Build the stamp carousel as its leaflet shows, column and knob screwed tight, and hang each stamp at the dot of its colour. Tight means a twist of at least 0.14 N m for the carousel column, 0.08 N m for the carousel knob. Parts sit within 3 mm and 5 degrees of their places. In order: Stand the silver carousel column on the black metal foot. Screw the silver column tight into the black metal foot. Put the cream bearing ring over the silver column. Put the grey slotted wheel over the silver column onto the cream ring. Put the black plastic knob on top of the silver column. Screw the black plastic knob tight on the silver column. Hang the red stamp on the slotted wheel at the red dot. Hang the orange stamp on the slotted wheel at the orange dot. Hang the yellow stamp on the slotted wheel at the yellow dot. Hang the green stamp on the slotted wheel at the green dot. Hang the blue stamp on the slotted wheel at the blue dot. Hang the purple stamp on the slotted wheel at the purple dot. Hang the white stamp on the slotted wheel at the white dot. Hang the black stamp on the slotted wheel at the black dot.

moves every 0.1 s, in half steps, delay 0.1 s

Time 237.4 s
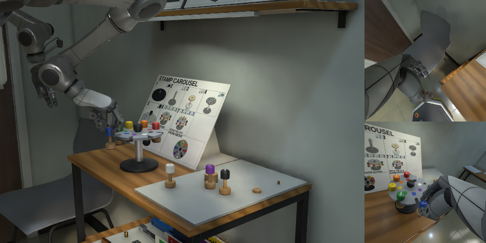C513 R442572554512594532598493483017t516534634i526567635m507568635r489546560e473477522 L382560612537586463537451421049t513482634i526416636m507416636r489457572e302457623

R498498500t499512497i499494499
R500498498502500500500t499512497
Rt499512496
Rt499512496
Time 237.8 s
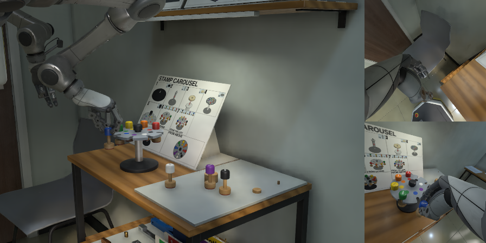C513 R441572554512594533598493484017t516534634i526567635m507568635r489546560e472476522 L382560612537586463537451421049t513482634i526416636m507416636r489457572e302457623

R500500498t499512496
R508502503t499512496i499494498
R517502510t499512497
R523502512t499512497
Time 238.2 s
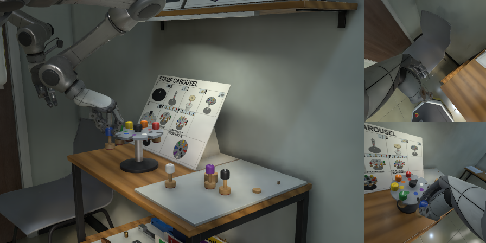C513 R442572555512594533598493484017t516534634i526567635m507568635r489546560e472477522 L382560612537586463537451421049t513482634i526416636m507416636r489457572e302457623

R525500512t499512496
R523500512t499512496
R521500512t499512496
R517502510t499512496
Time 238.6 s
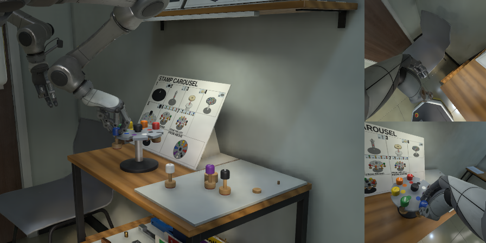C513 R448573559512594532598493484017t516534634i526567635m507568635r489546560e475475520 L382560612537586463537451421049t513482634i526416636m507416636r489457572e302457623

R512506505t499512496
R506506501t499512496
Rt499513496
Rt499513497i499496499m500496499
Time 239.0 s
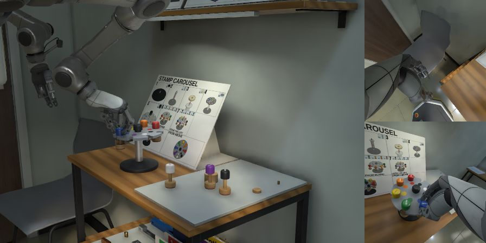C513 R449574559512594533598494484017t516534634i525566635m507567634r489546560e476476520 L382560612537586463537451421049t513482634i526416636m507416636r489457572e302457623

Rt499513497
R500498498t499513497
Rt499514496
Rt499513496
Rt499513496
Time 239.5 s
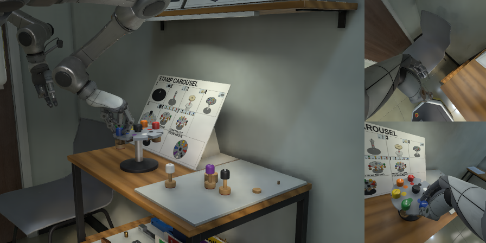C513 R449574560512594533598494484017t516534634i525566635m507567635r489546560e476475520 L382560612537586463537451421049t513482634i526416636m507416636r489457572e302457623

Rt499511497m500496499
Rt499505499i500498500m500498500
Rt500499500i500501500m500500499
Rm500501500
Ri500501500
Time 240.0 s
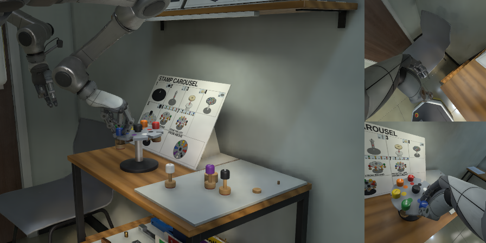C513 R449574560512594533598493484018t516533634i525566636m507567635r489546560e476475520 L382560612537586463537451421049t513482634i526416636m507416636r489457572e302457623

Rt500500499i500502500m500501500
Rt500498500i500503500m500503500
Rt499494500i500507500m500507500r500499502
Rr500499506
